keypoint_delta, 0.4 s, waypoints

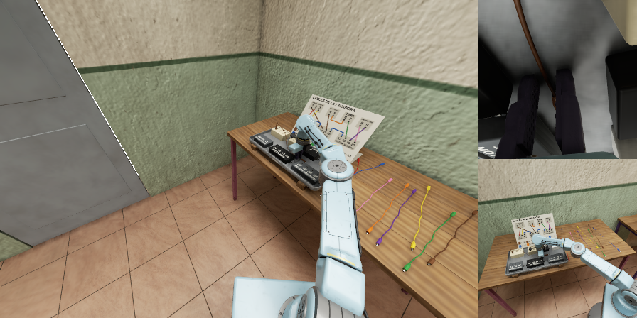R 346 573 707, 4 100 -7, 87 0 49, 16. Base. Camera 620, 0 64 76, 100 0 0

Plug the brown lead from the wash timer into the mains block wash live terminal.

R501502502496500496504500500 B500500500
